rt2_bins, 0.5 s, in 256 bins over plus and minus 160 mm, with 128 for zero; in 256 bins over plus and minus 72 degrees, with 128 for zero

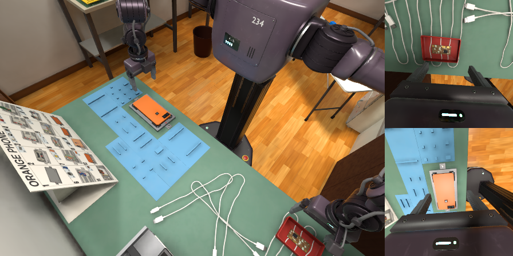R 352 -270 144, 0 0 -100, -100 -2 0, 89. L 353 490 105, 0 0 -100, 0 -100 0, 100. Base. Camera 676 269 719, -43 -35 -83, -69 72 6

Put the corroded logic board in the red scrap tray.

0 128 128 128 128 128 128 49 123 120 143 128 128 128 24 128 128 128
